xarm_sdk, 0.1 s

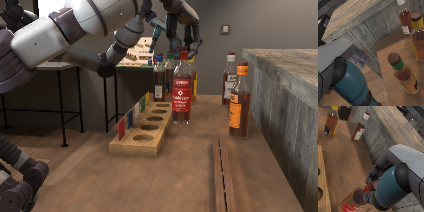R 827 -343 268, 0 0 -100, 77 64 0, 16, tips 22 39 152, 31 75 154, 6 77 155. L 782 287 237, 0 0 -100, -100 0 0, 119, tips 21 14 152, 30 -130 154, 6 -130 154. Camera 765 -1247 335, -1 97 -25, 100 1 0
right.set_servo_cartesian([827.1, -342.9, 268.4, -179.7, -0.1, 129.5])
right.set_gripper_position(117)
right.move_thumb(22.2, 39.3, 152.5)
right.move_index(30.5, 75.5, 154.3)
right.move_middle(5.7, 76.8, 154.6)
left.set_servo_cartesian([781.8, 286.9, 237.0, 179.9, 0.0, -90.0])
left.set_gripper_position(850)
left.move_thumb(21.3, 13.6, 151.9)
left.move_index(29.9, -129.6, 153.6)
left.move_middle(5.8, -130.1, 154.5)

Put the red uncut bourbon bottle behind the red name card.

right.set_servo_cartesian([815.9, -352.8, 274.4, -179.9, 0.1, 121.4])
right.set_gripper_position(12)
right.move_thumb(24.6, 69.9, 140.3)
right.move_index(29.2, 55.3, 145.9)
right.move_middle(6.5, 65.0, 149.3)
left.set_servo_cartesian([781.0, 287.0, 237.6, 180.0, 0.0, -90.0])
